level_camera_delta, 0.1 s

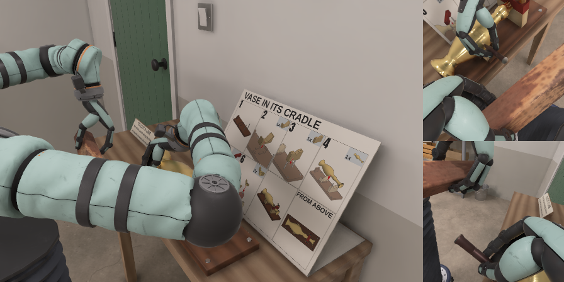R -159 393 641, -46 84 -29, -48 4 88, 6, tips 12 30 104, 17 48 105, 3 49 105. L -288 330 644, -44 78 -45, -73 -60 -33, 31, tips 14 -18 105, 18 -61 105, 2 -62 105. Base. Camera 522, 0 44 90, 100 0 0

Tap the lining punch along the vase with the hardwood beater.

R502501500500500500494t500513495i499492497m500495498 L503495507498505504485t502471490i499519494m500509497 B500500500
